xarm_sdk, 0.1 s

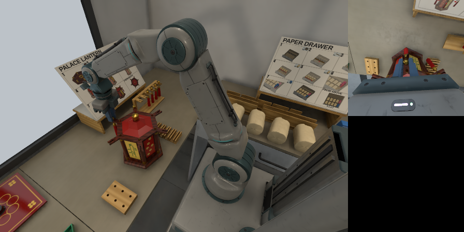R 587 24 1016, 0 0 -100, 24 -97 0, 14. Base. Camera 101 339 1525, 34 -63 -70, -87 -49 1
arm.set_servo_cartesian([587.4, 24.2, 1016.1, -179.8, -0.2, 14.0])
arm.set_gripper_position(112)
base.move(0.0, 0.0, 0.0)

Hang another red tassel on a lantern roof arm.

arm.set_servo_cartesian([585.7, 23.5, 1014.0, -179.8, -0.1, 14.0])
arm.set_gripper_position(3)
base.move(0.1, 0.0, 0.0)
